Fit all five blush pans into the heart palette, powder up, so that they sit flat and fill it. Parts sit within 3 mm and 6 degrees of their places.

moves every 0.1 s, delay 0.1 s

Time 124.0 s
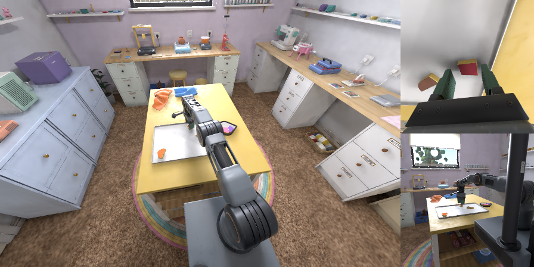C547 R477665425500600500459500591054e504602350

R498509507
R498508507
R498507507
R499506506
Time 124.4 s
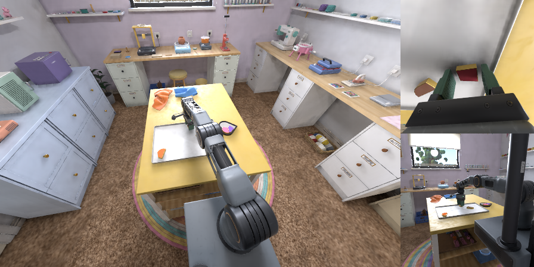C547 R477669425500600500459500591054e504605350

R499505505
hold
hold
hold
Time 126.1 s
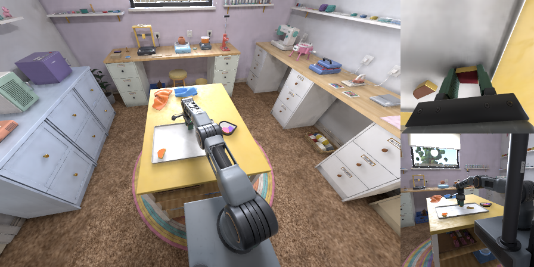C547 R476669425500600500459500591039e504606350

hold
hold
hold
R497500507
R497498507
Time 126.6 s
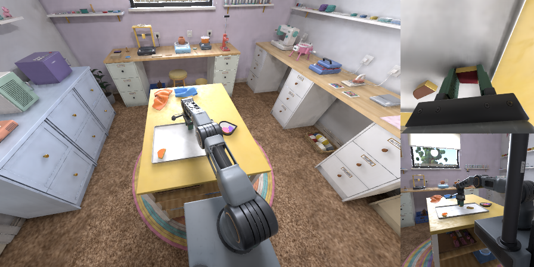C547 R477670425500600500459500591039e504605350

R497495507
R497492506
R497489506
R497488506
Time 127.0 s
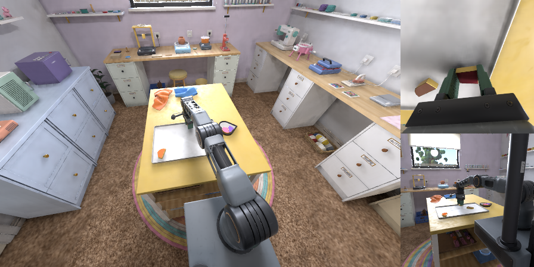C547 R476667425500600500459499591039e504604350

R499489506
R500491507499501500500
R504491507499505500500
R508492507500510500500
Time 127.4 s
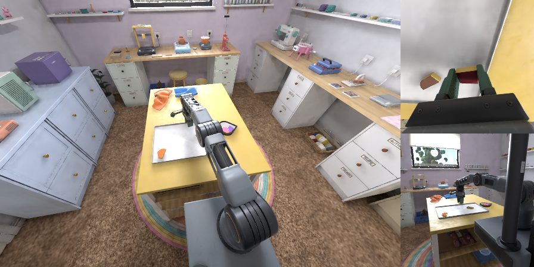C547 R476662425500600500459500591039e504602349

R514492506500515500500
R519494506500518500500
R520497506499519500500
R520499506499519499500
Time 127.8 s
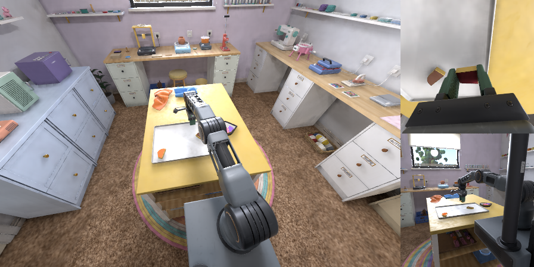C547 R482658426499600500478500598039e507596349

R519500506500519499500
R520501505500519499500
R520500504500519500500
R520500504500519500500
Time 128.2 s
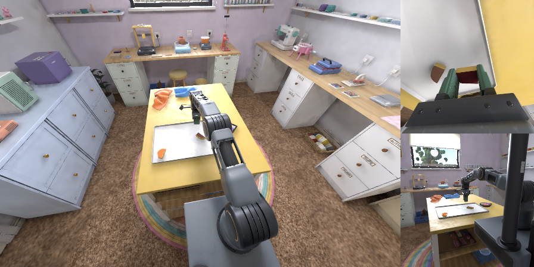C547 R491657426500600500506500600039e511591349

R520500504500519500500
R520501504499519500500
R520501505499519500500
R520500506500519500500
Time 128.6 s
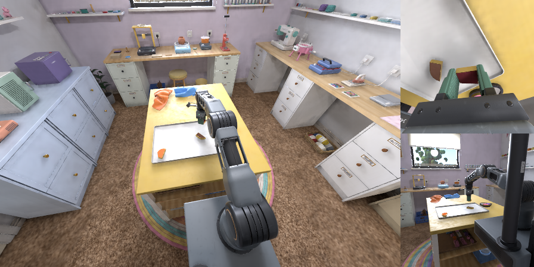C547 R500657426500600500533500594039e515588349

R520500505500519500500
R520500505500519500500
R519500505500519499500
R519500504500519499500
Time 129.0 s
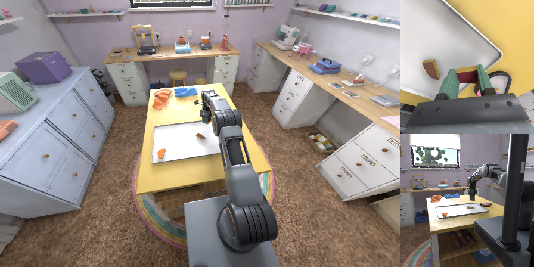C547 R509656426500600500558500581039e520586349

R519500503500519500500
R521500503500519500500
R520501503500519500500
R519502504500519500500
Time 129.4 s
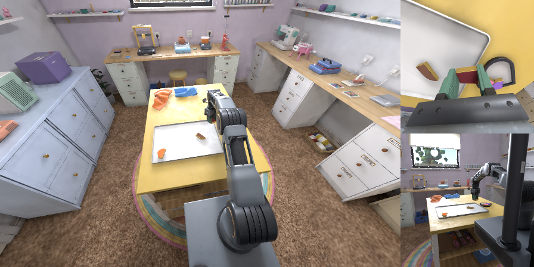C547 R517656426500600500578500562039e523584349

R520502504500519500500
R521502503500519500500
R521502503500519500500
R521502504500519500500
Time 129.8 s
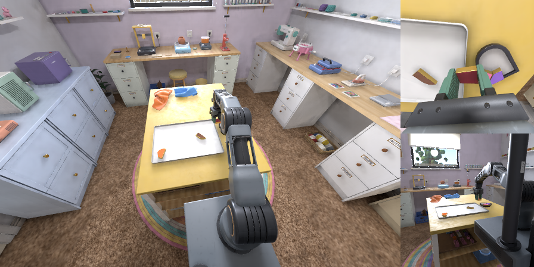C547 R526656426500600500592500538039e528583349

R521502505499519500500
R521502505499519500500
R521503506500520499500
R522504507500520499500
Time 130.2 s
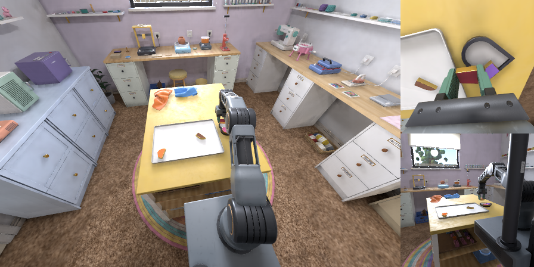C547 R534656427500600500599500511039e532584349

R522503506500519500500
R521502506500519500500
R520502505500519500500
R520504504500519500500
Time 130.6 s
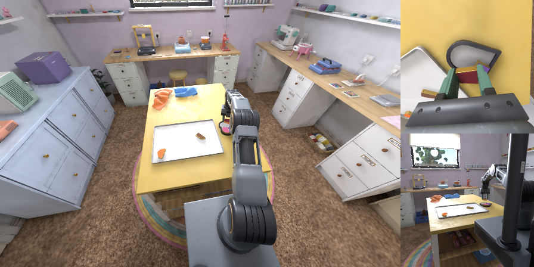C547 R543657428500600500598500482039e536587350

R520505503500519500500
R520505503500518500500
R517507505500516500500
R514508505500513500500
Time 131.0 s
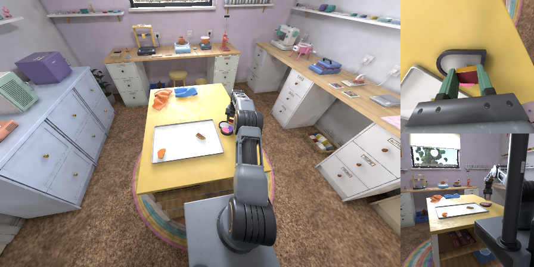C547 R552658427500600500590500456039e540588350

R509511504500508500500
R504512504
R501511504500501500500
R501510504
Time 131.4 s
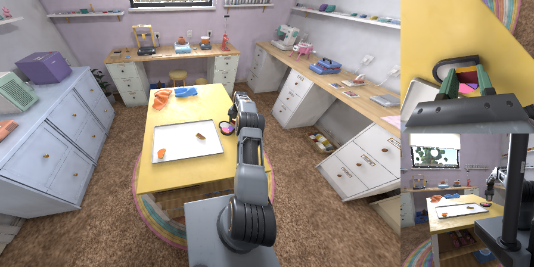C547 R556662428500600500583500445039e542591351

R501509503
R501508503
R500506503
R500505504
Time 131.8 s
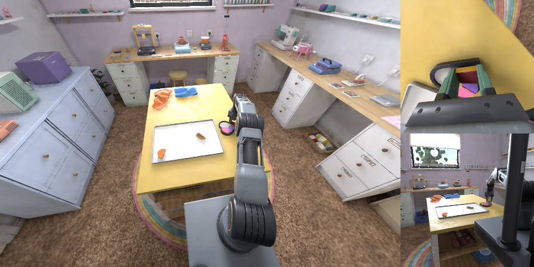C547 R556665427500600500583500445039e542592351

R500503504
hold
hold
R499502503
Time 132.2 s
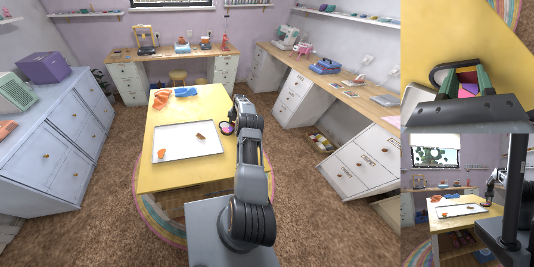C547 R556666427500600500583500445039e542593351

R499503502
R498503502
R498503503
hold
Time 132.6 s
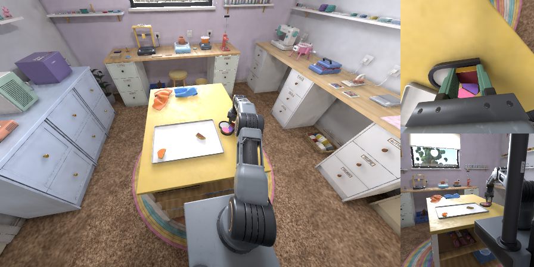C547 R555666427500600500583500445039e542592351

R499503503
hold
hold
hold
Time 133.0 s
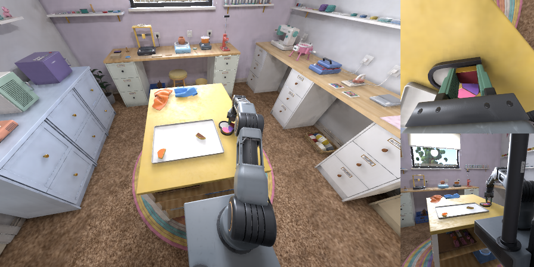C547 R555666427500600500583500445039e542592351

R501502504
R501503504
R501504504
R500504504
R500504504
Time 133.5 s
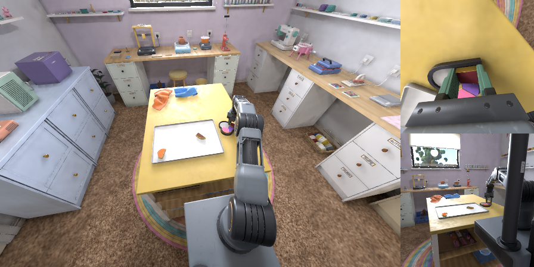C547 R555667427500600500583500445039e542592351

hold
R501503503
R501503503
R501503504
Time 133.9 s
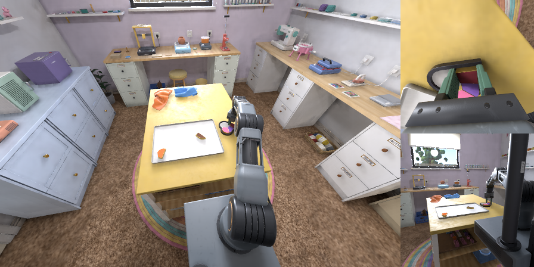C547 R555668427500600500583500445039e542592351

R501503504
R502503504
hold
hold
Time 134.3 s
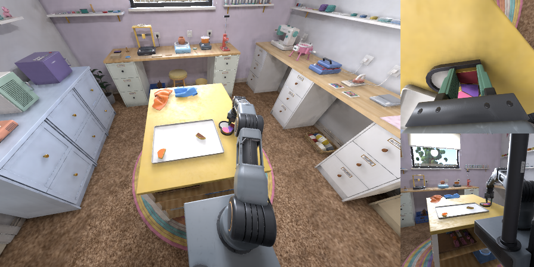C547 R555668427500600500583500445039e542593351

hold
R501502504500500500514
R501502504500500500509
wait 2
R500502504
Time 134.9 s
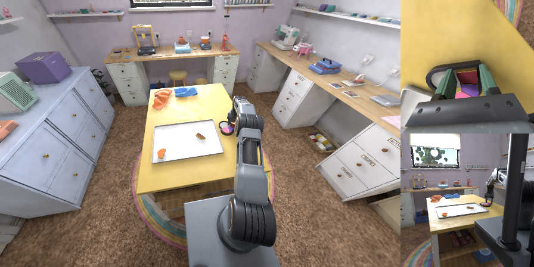C547 R555668427500600500583500444052e542593351

hold
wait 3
R500499504
R500497504
R500496503
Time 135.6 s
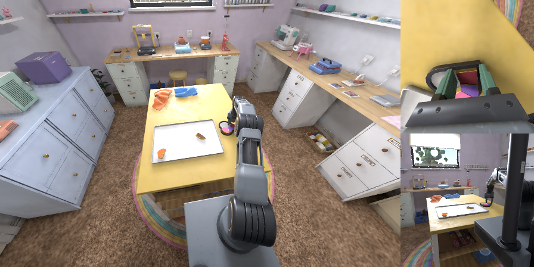C547 R555668427500600500583500445048e542593351

R500496503
R500494503
R499492502500499500500
R493490500500495500500
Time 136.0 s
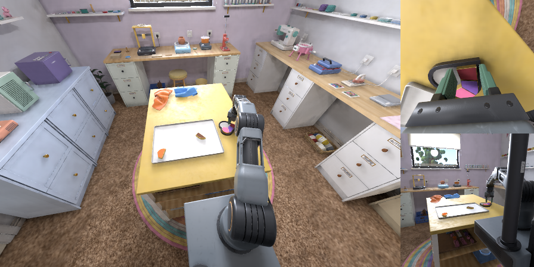C547 R555665427500600500583500445048e542591351

R486490498500491500500
R479493494499486500500
R474496492499483500500
R472498491500482500500
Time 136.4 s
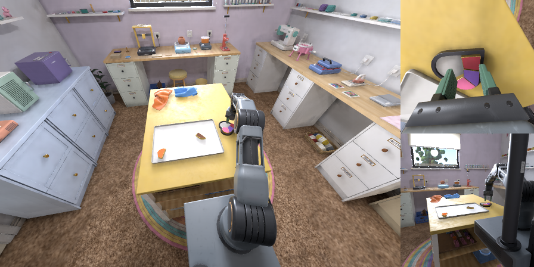C547 R550661424500600500589500455048e539585349

R472500491500481500500
R473500491500481500500
R472500491499482500500
R471501492500482500500
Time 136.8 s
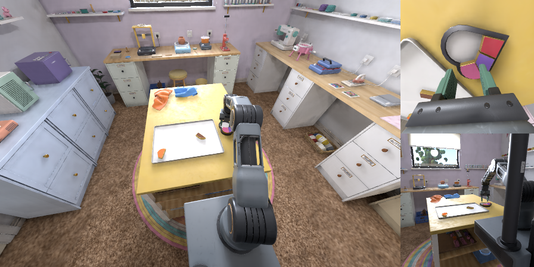C547 R538660420500600500598500481048e534577346

R471501492500482500500
R472501491500482500500
R473501491499482500500
R473502490499481500500
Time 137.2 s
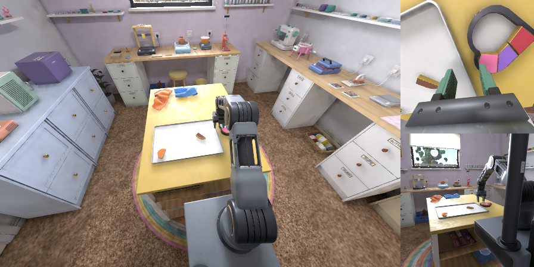C547 R526660415500600501600500507048e528573343

R473502490500481500500
R473502490500482500500
R472502491500482501500
R472502492499482501500
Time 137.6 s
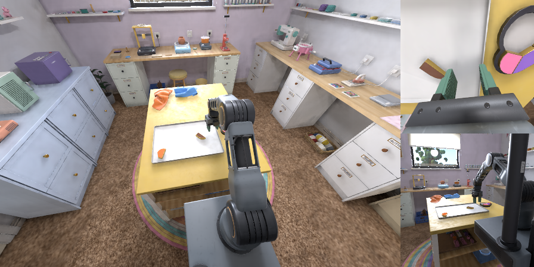C547 R515660410501600501594499534048e522569341

R472502492500482500500
R472503492500482500500
R471506492500482500500
R475509494500484500500
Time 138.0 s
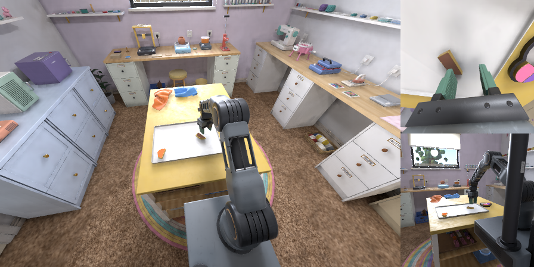C547 R503660406500600501582500557048e517568339

R481512495500488500500
R490513498499493500500
R497512500
R500511501
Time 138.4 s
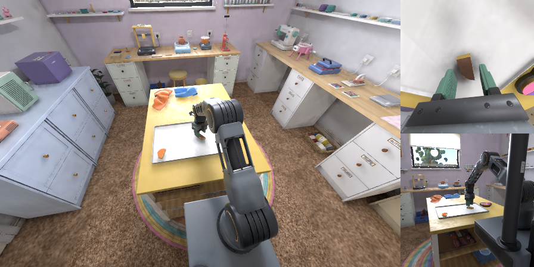C547 R495664403500600500570500571048e513569339

R500510501
R499509501
R499508502
R499506502
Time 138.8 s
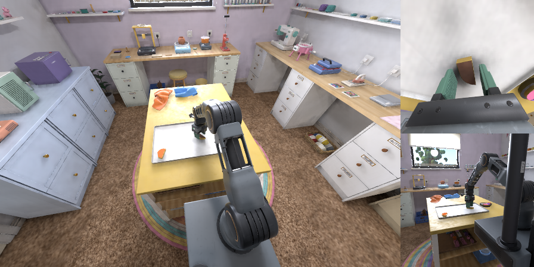C547 R495668403500600500570500571048e513571340

R499505503
hold
hold
hold
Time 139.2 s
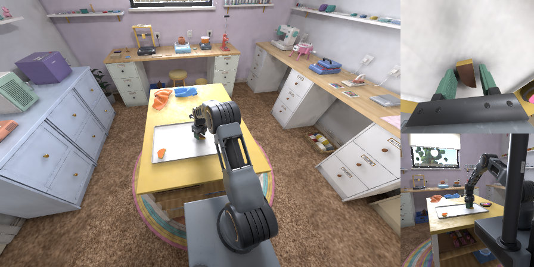C547 R495669403500600500570500571048e512572341

R500502502500500500496
hold
hold
R500501502500500500496
hold
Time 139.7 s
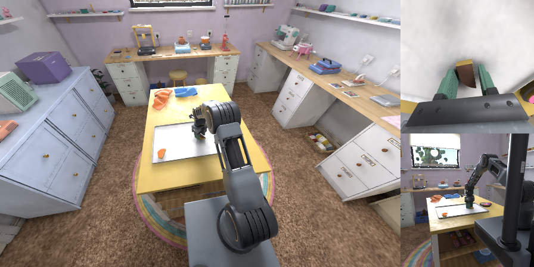C547 R495670403500600500570500571040e512572341

R499501502500500500496
R499502502
R499502502500500500496
hold
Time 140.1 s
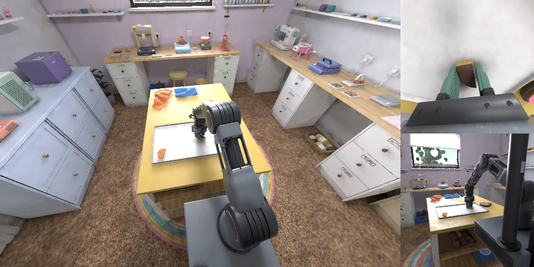C547 R495669403500600500570500571032e512572340

R500502502500500500496
hold
R500502502500500500496
hold
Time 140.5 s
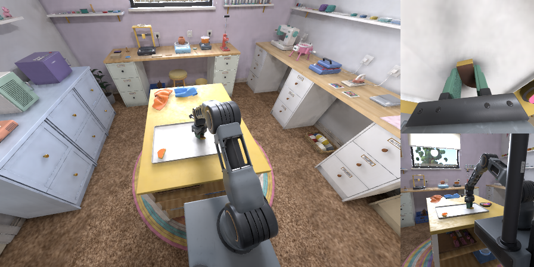C547 R495669403500600500570500571029e512572340

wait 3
R499500502
R500497502
R500493502
R500491502
R500490502
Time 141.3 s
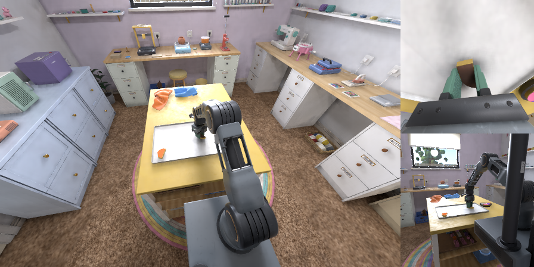C547 R495668403500600500570500571028e513571340

R500490503500501500500
R502489504500505500500
R504489505499510500500
R508490506499515500500
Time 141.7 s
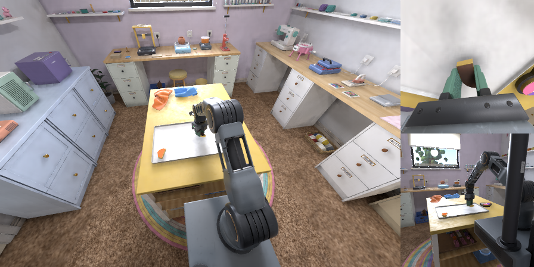C547 R496663403500600501572500569028e513568338

R510493507500517500500
R510495508500518500500
R510497509500519500500
R510499510500519500500
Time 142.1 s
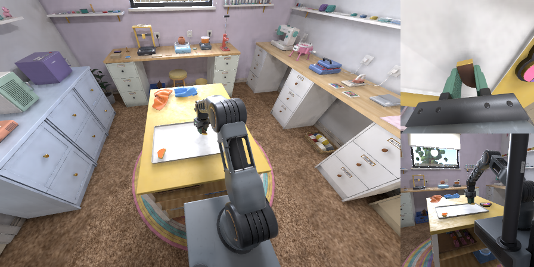C547 R499659405500600500586500551028e515567338

R510499509500519500500
R511499509500519500500
R512500509500519500500
R512501509500519500500
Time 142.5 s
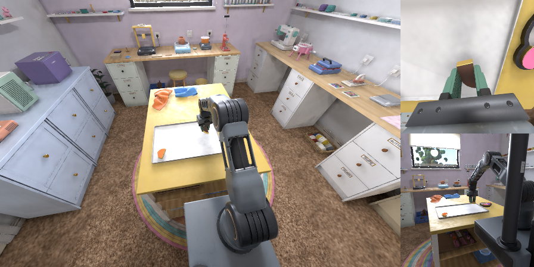C547 R504658408500600500597500525028e518568339

R511500509500519500500
R511500508499519500500
R510501508499519500500
R511501510500519500500
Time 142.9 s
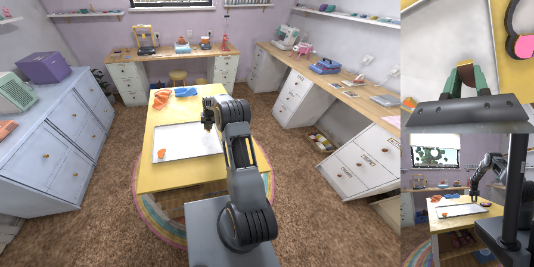C547 R509657411500600500600500497028e520570341

R511501511500519499500
R511501510500518499500
R509502509500518500500
R509501509500519500500
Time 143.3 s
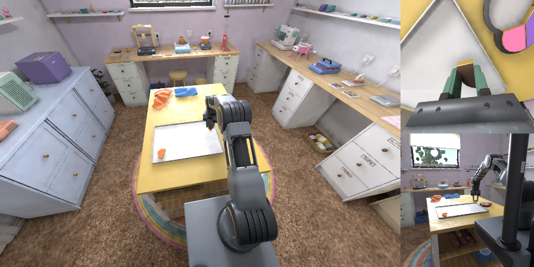C547 R514657414500600500595499470028e522572342

R510501510500519500500
R510501510500519500500
R510501509500519500500
R511501509500519500500
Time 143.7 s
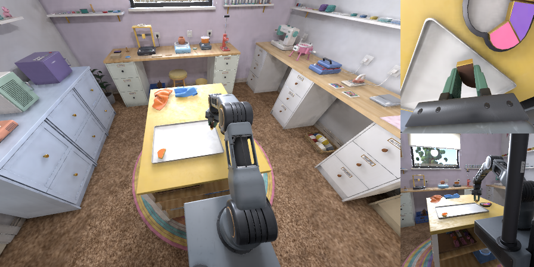C547 R518657417500600500583500445028e524574344

R512501509500519500500
R511502510500519500500
R510502509500518500500
R511502509500519500500
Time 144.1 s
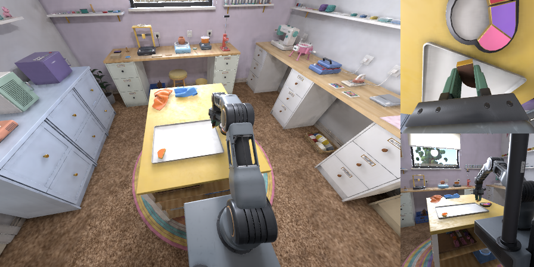C547 R523657420500600500565500424028e526576345

R511501509500519500500
R511502510500519500500
R511502511500519499500
R512501510500519499500
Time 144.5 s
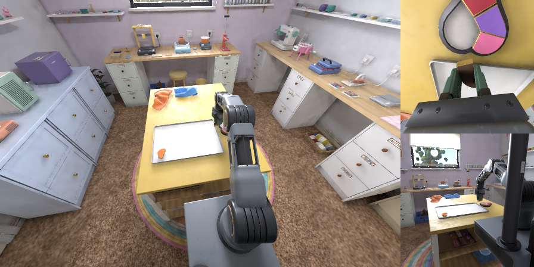C547 R527657422500600500541500409028e528579347

R511502509500519500500
R511502509500519500500
R511503510500518500500
R511503511500518500500
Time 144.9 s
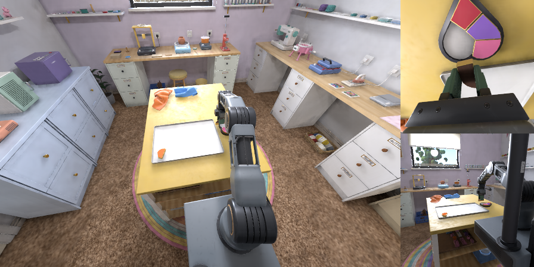C547 R532657425500600500515500401028e531582348

R511503511500519500500
R512502511500519500500
R512502511500519500500
R511503511500519500500
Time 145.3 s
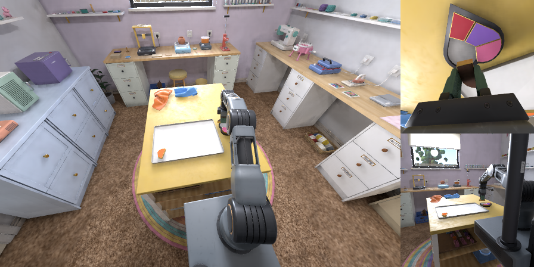C547 R537658428500600500487500401028e533587350

R510504512500519500500
R511504512500519500500
R511503512500518500500
R510504511500516500500
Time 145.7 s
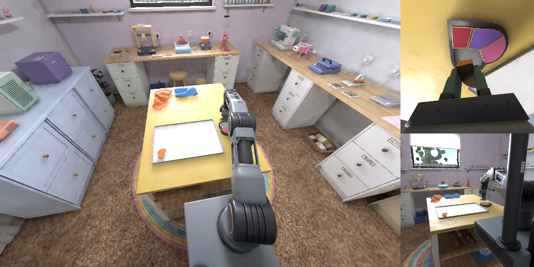C547 R541658431500600500460500408028e535593352

R508507511500513500500
R505510510500508500500
R501511509500504499500
R500510508
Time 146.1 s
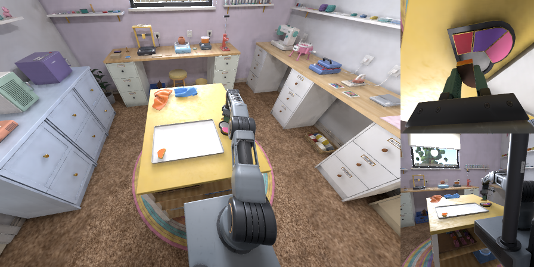C547 R545660433500600500444500417028e537599353

R500507507500500500500
R501506506
R501505506
hold
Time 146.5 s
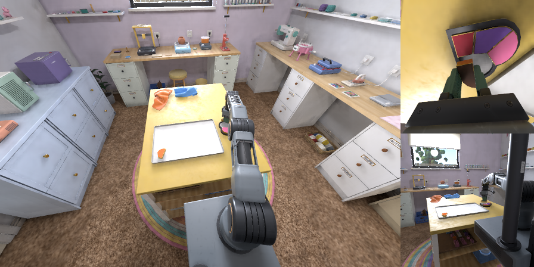C547 R545663433500600500443500418028e537602354

hold
hold
R500502506
R500503505
R500504505
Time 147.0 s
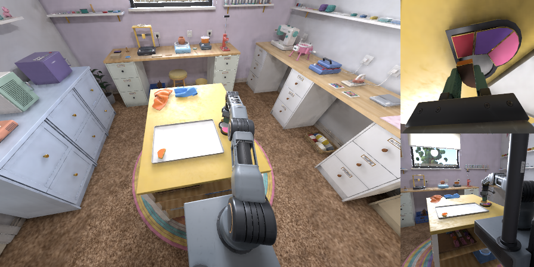C547 R545664433500600500443500418028e537602354

R500505505
R500506505
R500506505
R501505505
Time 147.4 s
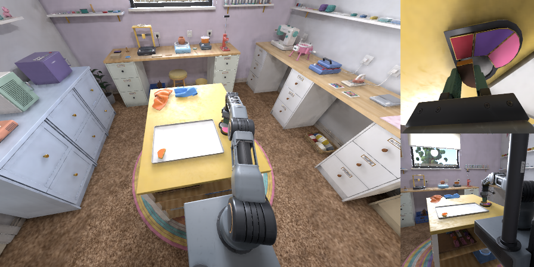C547 R545665433500600500443500418028e537601353

R501504505
R501503505
R501502505
hold
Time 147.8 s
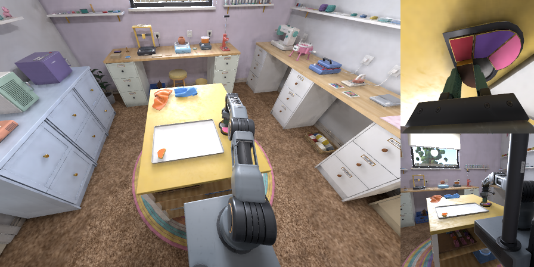C547 R545666433500600500443500418028e537601353

hold
hold
R500503505
hold
R501504505
